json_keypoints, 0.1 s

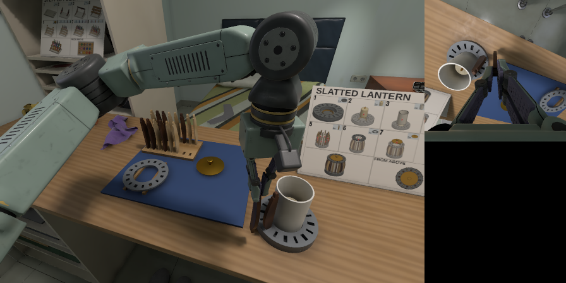R 498 -351 981, 1 1 -100, -25 97 1, 7. Base. Camera 232 -313 1265, 81 16 -57, 17 -98 -2
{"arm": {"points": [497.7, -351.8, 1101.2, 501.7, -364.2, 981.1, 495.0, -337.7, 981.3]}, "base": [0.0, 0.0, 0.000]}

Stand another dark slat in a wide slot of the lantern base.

{"arm": {"points": [493.7, -398.6, 1094.2, 493.4, -409.1, 974.2, 494.6, -388.6, 974.2]}, "base": [-0.2, 0.0, 0.000]}
